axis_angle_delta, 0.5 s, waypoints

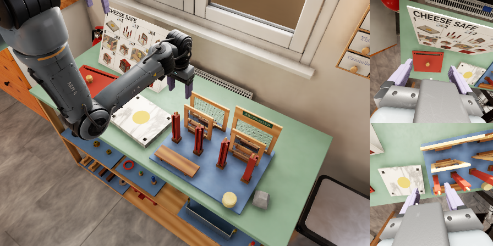R 417 -299 255, 1 0 -100, -1 -100 0, 65. L 587 259 341, 0 0 -100, 0 -100 0, 94. Base. Camera -177 -714 978, 52 34 -79, 55 -84 0

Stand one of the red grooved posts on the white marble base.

right position: -5.9 -1.8 -1.0; rotation: 0.16 0.79 -0.59 0.9; gripper: 6.2
left position: 0.0 0.0 0.0; rotation: 0.74 -0.46 -0.49 0.1
base: 0.0 0.0 0.0
